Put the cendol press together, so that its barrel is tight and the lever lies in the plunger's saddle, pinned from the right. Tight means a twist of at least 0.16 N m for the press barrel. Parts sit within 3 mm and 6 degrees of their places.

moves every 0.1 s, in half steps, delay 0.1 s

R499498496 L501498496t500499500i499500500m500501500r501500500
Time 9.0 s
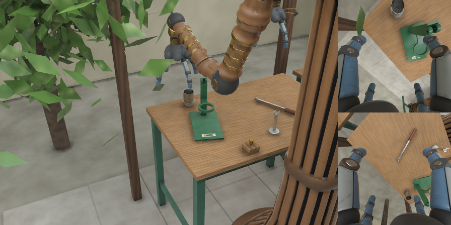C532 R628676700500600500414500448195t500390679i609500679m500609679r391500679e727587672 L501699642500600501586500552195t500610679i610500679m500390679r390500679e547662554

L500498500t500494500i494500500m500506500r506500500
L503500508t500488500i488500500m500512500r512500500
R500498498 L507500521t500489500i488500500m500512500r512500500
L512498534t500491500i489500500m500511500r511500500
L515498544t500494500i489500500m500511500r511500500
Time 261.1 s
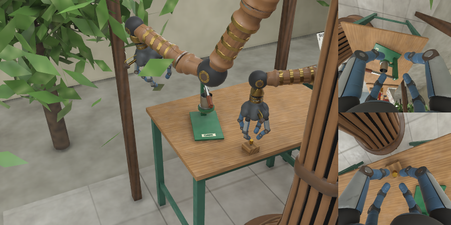C532 R586745580500600500426500567045t500468679i532500679m500532679r468500679e688654571 L476686619527595518405523522080t500550679i550499679m500450679r450500679e533643537

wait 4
R502500500
hold
hold
R502502500t500502500i499500500m500499500r502500500
R502506500t500505500i495500500m500495500r505500500
R502512500r505500500
R502520500t500501500i498500500m500498500r501500500
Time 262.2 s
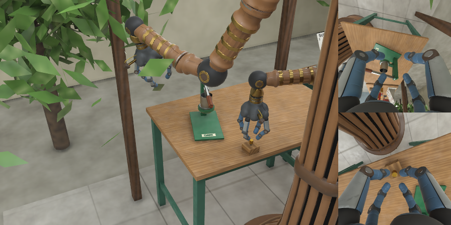C532 R585745580499600500426500567042t500470679i531500679m500531679r469500679e688654571 L476686619527595518405523522080t500550679i550499679m500450679r450500679e533643537

R502524498t500504498i494500497m500494497r506500497
R502526498502498500500t500501500i499500500m500498500r501500500
R504526501t500504499i495500498m500495498r506500498
R502522500500500500500t500506497i491500496m500492496r509500496
R502514500t500509496i487500494m500487494r514500494
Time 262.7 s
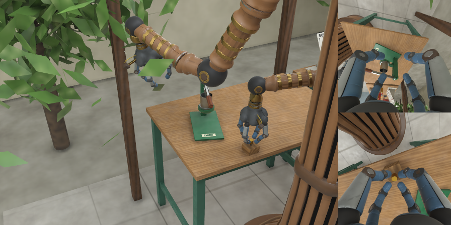C532 R585752580500600501425499567032t500474678i526500678m500526678r474500678e686655571 L476686619527595518405523522080t500550679i550499679m500450679r450500679e533643537

R502508500t500497501i504500502m500504502r496500502
Rt500494503
Ri510499505m500510505r489500505
Ri504500502m500504502r495500502
hold
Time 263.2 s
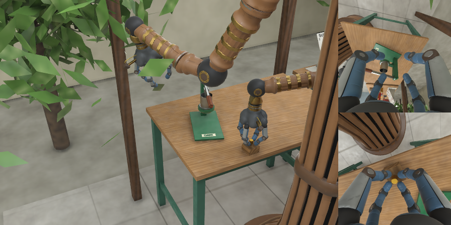C532 R585755581500600501426500567032t500474678i526500678m500526678r475500678e685655570 L476686619527595518405523522080t500550679i550499679m500450679r450500679e533643537

hold
Rr501500500
hold
Rt500504500i495500500m500496500r505500500
Rm500495500r506500500
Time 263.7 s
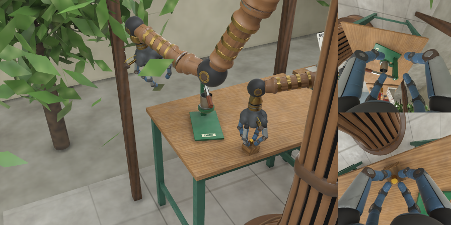C532 R585755581500600501426500567034t500473679i527500679m500527679r473500679e685655570 L476686619527595518405523522080t500550679i550499679m500450679r450500679e533643537

Rt500504500i495500500m500495500r506500500
Rt500504500i494500500m500495500r506500499
Rt500504500i494500500m500495500r506500499
Rt500504500i494500500m500495500r506500500
Rt500504500i494500499m500494500r505500500
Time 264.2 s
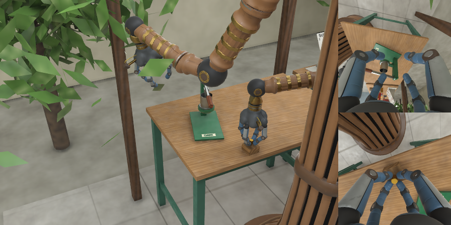C532 R585755581500600501426500567021t500479679i520500679m500520679r481500679e685655570 L476686619527595518405523522080t500550679i550499679m500450679r450500679e533643537

Rt500505500i499500499m500494500r500500499
Rt500501500i497500499m500499499r503500499
Rt500503498i492500496m500494496r508500496
Rt500507495i486500493m500488492r514500493
Rt500510494i483500491m500484491r517500491
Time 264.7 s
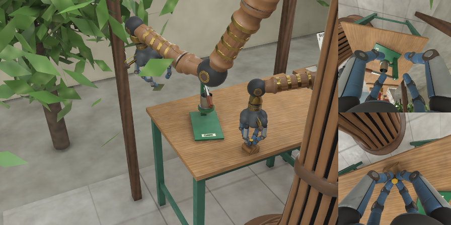C532 R585755581500600501426500567016t500482679i518500680m500517679r483500679e685655570 L476686619527595518405523522080t500550679i550499679m500450679r450500679e533643537

Ri483500491
hold
R502494498m500486492
R502492500
R502490500
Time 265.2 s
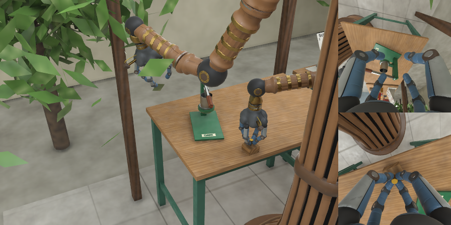C532 R585754580500600501426500567013t500483678i517500679m500516678r484500679e685655570 L476686619527595518405523522080t500550679i550499679m500450679r450500679e533643537

R502488500
R502488498
R502488498
R502486500
R502488500
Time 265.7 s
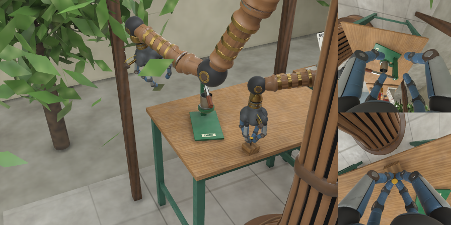C532 R585751581500600501426500567013t500483678i517500679m500516678r484500679e686655570 L476686619527595518405523522080t500550679i550499679m500450679r450500679e533643537

R504488499
R504488499
R502488498
R502488500
R502488500
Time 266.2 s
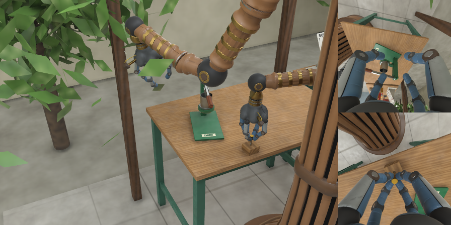C532 R585748580500600501426500567013t500483678i517500679m500516678r484500679e687655570 L476686619527595518405523522080t500550679i550499679m500450679r450500679e533643537

R502488498e499500508
R502488498
R502488500
R504488501
R502488498
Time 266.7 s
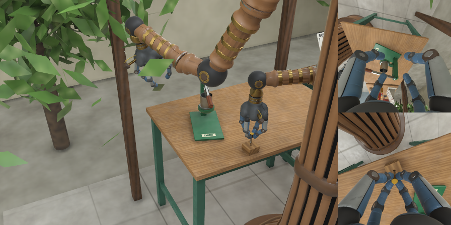C532 R585745581500600501426500567013t500483678i517500679m500516678r484500679e687655572 L476686619527595518405523522080t500550679i550499679m500450679r450500679e533643537

R502488498
R502488500
R502488500
R502486500
hold
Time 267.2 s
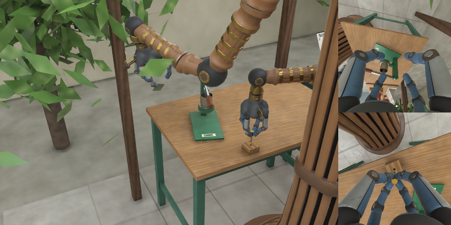C532 R585742581500600501426500567013t500483678i517500679m500516678r484500679e688654572 L476686619527595518405523522080t500550679i550499679m500450679r450500679e533643537

R502496498
hold
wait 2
R503490504499500504500
R505480511499500508500
R506468519500500514500
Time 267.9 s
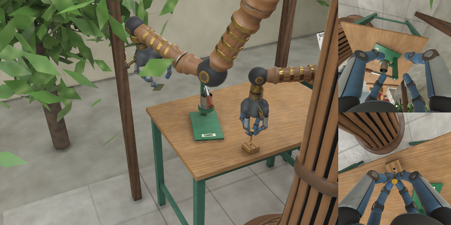C532 R585740581499600500426499567013t500483678i517500679m500516678r484500679e689654572 L476686619527595518405523522080t500550679i550499679m500450679r450500679e533643537

R506458529499500522500
R505456541498500528500
R504460549498500530500
R501470553498500532500
R497482552498500534500e555484511
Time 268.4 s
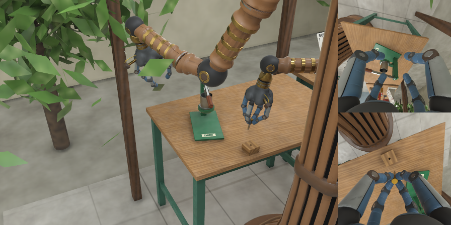C532 R585730590478598499427484567013t500483678i517500679m500516678r484500679e703652573 L476686619527595518405523522080t500550679i550499679m500450679r450500679e533643537

R495488554498500534500
R495488556498500534500
R497490556500500534500
R497490554499500536500
R497488554497500536500
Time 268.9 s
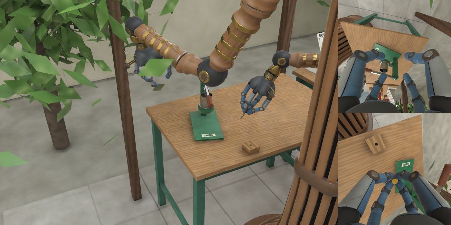C532 R582725606449586498435464567013t500483678i517500679m500516678r484500679e716648575 L476686619527595518405523522080t500550679i550499679m500450679r450500679e533643537

R497488556498500534500e525486525
R495490556498500534500
R495490554498500534500
R495490554500500534500
R495492552500502532500e494502513
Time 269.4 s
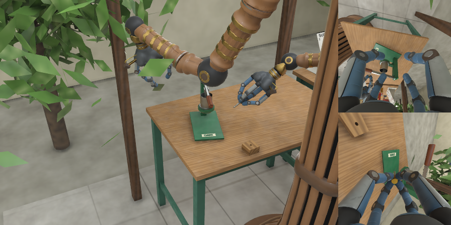C532 R580722621425566496450447568013t500483678i517500679m500516678r484500679e723644582 L476686619527595518405523522080t500550679i550499679m500450679r450500679e533643537

R495494552498502530500e471518476
R493492552498500532500e450526461
R491490551498500534500
R491488553498500534500m500487493r515499492
R491490553500500532500
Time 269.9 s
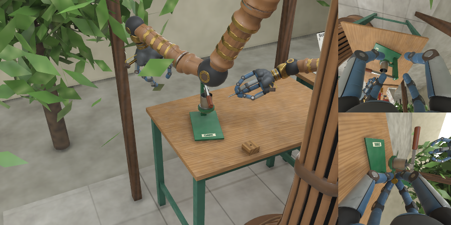C532 R578719636408540495468435569013t500483678i517500679m500516678r484500679e714648578 L476686619527595518405523522080t500550679i550499679m500450679r450500679e533643537

R491490553500502532500
R490490545498502528500
R489492537499500522500
R490492531500500518500
R487494525500500514500
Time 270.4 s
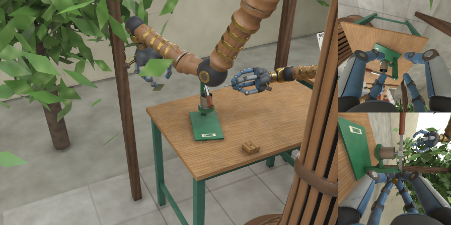C532 R575715651401512495488430570013t500483678i517500679m500515678r484499679e690654576 L476686619527595518405523522080t500550679i550499679m500450679r450500679e533643537

R480498518499500510500
R474500515499500508500
R474498517499500506500
R465496518499500504500e410482529
R455496519
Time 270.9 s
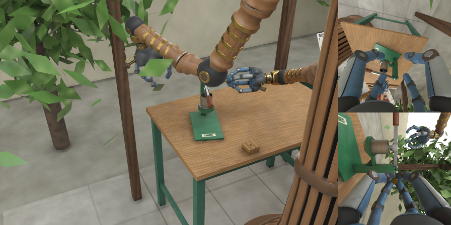C532 R569714657400500495497429571013t500483678i516500679m500515678r484499679e660653578 L476686619527595518405523522080t500550679i550499679m500450679r450500679e533643537

R456496517
R470496510
R485496504
R496498499
hold
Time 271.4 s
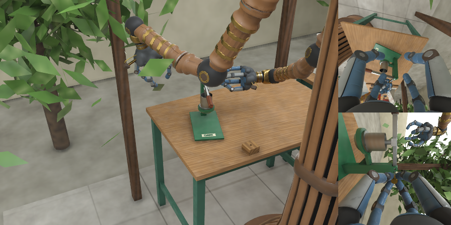C532 R559714661400500495497429570013t500483678i516500679m500515678r484499679e648650583 L476686619527595518405523522080t500550679i550499679m500450679r450500679e533643537

hold
hold
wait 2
R504498497
hold
hold
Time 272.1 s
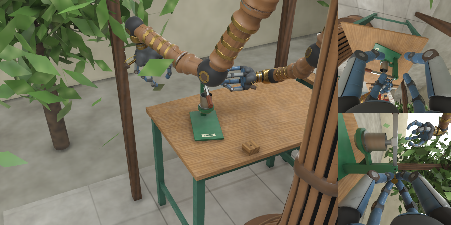C532 R559714661400500495497429570013t500483678i516500679m500515678r484499679e648650583 L476686619527595518405523522080t500550679i550499679m500450679r450500679e533643537

Rt500510494i483499490m500488493
hold
hold
R501496496
R497496496
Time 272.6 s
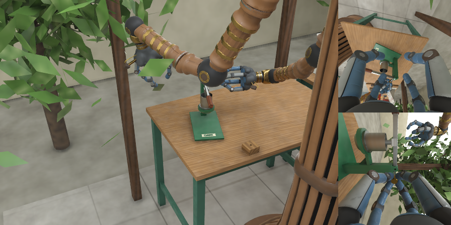C532 R559714661400500495497429570013t500483678i516500679m500515678r484499679e648650583 L476686619527595518405523522080t500550679i550499679m500450679r450500679e533643537

R494496497
R492496497
R490494497500498500500
R488494497
R492496499
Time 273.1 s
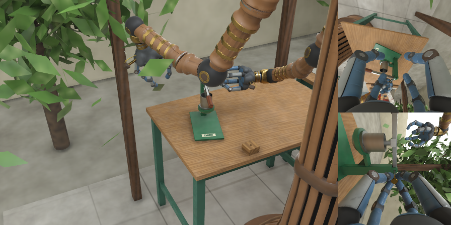C532 R557713660400500495496429570013t500483678i516500679m500515678r484499679e647650583 L476686619527595518405523522080t500550679i550499679m500450679r450500679e533643537

R498496498500500498500
hold
hold
R502498498
hold
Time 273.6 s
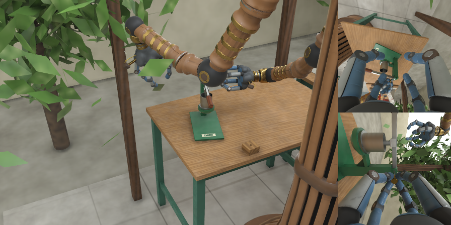C532 R555713660400501495495429570013t500483678i516500679m500515678r484499679e647650583 L476686619527595518405523522080t500550679i550499679m500450679r450500679e533643537

hold
hold
R500496498
R498496498
R496498498
R496498498m500489494
